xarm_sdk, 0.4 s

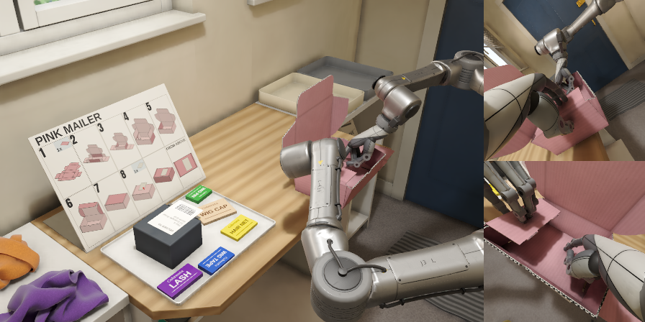R 539 -85 821, -21 28 -93, 98 11 -19, 0, tips 27 86 102, 31 119 131, 5 43 70, -11 41 63. L 576 67 877, 7 -41 -91, 4 91 -41, 44, tips 14 -24 134, 24 -85 135, 6 -85 135, -11 -80 131. Base. Camera 169 1099 1591, 48 -71 -52, -83 -56 0
right.set_servo_cartesian([539.2, -84.7, 821.3, -168.5, -17.5, 92.9])
right.set_gripper_position(0)
right.move_thumb(27.3, 85.7, 101.5)
right.move_index(30.7, 119.1, 130.8)
right.move_middle(5.5, 43.4, 70.4)
right.move_ring(-10.9, 40.6, 63.1)
left.set_servo_cartesian([575.7, 67.2, 877.5, -155.7, 4.7, 179.4])
left.set_gripper_position(360)
left.move_thumb(14.3, -24.4, 133.6)
left.move_index(23.9, -84.7, 135.1)
left.move_middle(5.9, -84.5, 134.6)
left.move_ring(-11.3, -79.7, 131.5)
base.move(0.0, 0.0, 0.0)

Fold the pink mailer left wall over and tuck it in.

right.set_servo_cartesian([536.6, -85.2, 812.3, -165.6, -16.8, 92.3])
right.move_thumb(27.7, 85.2, 101.6)
right.move_index(26.7, 107.1, 134.8)
right.move_middle(6.3, 43.0, 69.7)
right.move_ring(-11.0, 40.6, 63.1)
left.set_servo_cartesian([577.0, 67.0, 875.5, -155.0, 4.5, 179.5])
left.set_gripper_position(203)
left.move_thumb(14.6, -31.0, 132.9)
left.move_index(24.0, -76.8, 135.2)
left.move_middle(6.2, -80.6, 134.6)
left.move_ring(-11.4, -79.8, 131.4)
